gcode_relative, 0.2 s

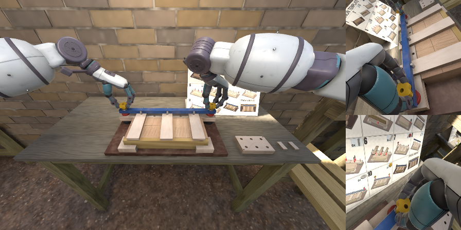R 765 -98 127, 1 1 -100, 53 -85 -1, 24, tips 20 35 153, 30 79 154, 5 79 154. L 698 326 129, 1 0 -100, -39 92 0, 25, tips 23 -37 153, 31 -81 154, 5 -82 154. Camera 264 14 420, 79 12 -60, 15 -99 0

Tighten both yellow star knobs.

T1 G91 G1 X0.2 Y-0.4 Z0.0 A0.0 B0.4 C-0.6 S9.6
T1 M100 (thumb) 1.8 0.8 -0.1
T2 G91 G1 X0.1 Y-0.4 Z0.0 A0.1 B0.1 C-1.0 S10.0
